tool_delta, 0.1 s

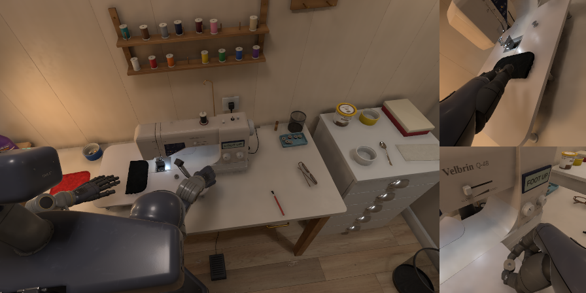R -119 877 574, -35 82 45, 80 2 60, 7, tips 15 30 124, 16 60 126, 6 44 66, -10 42 59, -21 41 53. L -527 907 476, 5 99 15, -61 15 -78, 29, tips 56 -104 74, 27 -144 97, 4 -153 101, -18 -145 98, -40 -123 85. Base. Camera 1749, -3 77 64, 100 4 0

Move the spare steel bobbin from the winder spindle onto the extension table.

R489501517500500500493t501505499i501494498m500500500r500500500l500500500 L500500500500500500499t500500500i500501501m500500500r500500500l500500500 B500500500
